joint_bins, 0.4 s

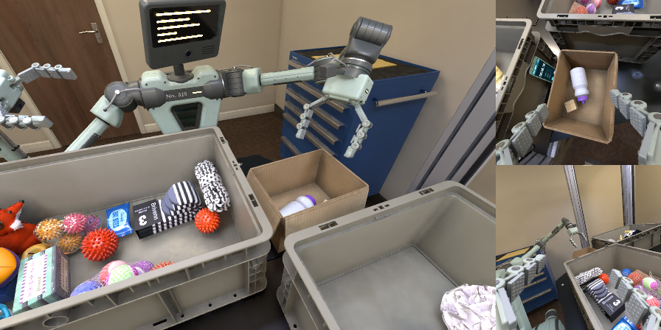R joints 37 47 30 115 -57 89 12, 415 -262 321, 35 93 -7, 84 -34 -43, 116. L joints 108 54 -78 81 -68 91 -34, 618 252 204, 24 -43 -87, -91 -40 -6, 113. Torso joints 230. Camera 963 -54 490, -74 26 -62, 34 94 -1

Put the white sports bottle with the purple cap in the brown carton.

128 128 128 128 128 128 128 255 132 126 129 124 129 133 128 248 128
